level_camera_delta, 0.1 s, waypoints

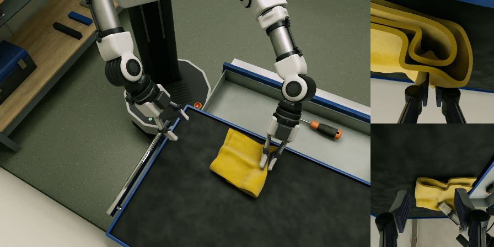R -58 696 373, 52 82 -26, 45 0 89, 55. L 188 762 287, -31 72 -63, 93 8 -37, 7. Camera 1766, -5 88 48, 100 5 0

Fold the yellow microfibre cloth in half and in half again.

R570525482502498502487 L499500500500501500498
